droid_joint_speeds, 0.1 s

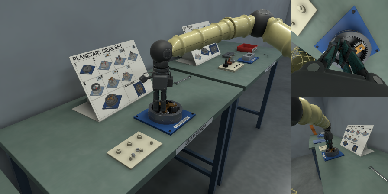R joints 112 34 70 102 107 80 36, 735 -70 78, 0 1 -100, 47 -88 -1, 12. Torso joints 538. Base. Camera 292 634 530, 53 -72 -44, -81 -59 0

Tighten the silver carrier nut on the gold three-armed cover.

[-0.14, -0.03, 0.19, -0.02, -0.09, 0.11, -1.44, 0.76, -0.002, 0.000, 0.000, 0.00]
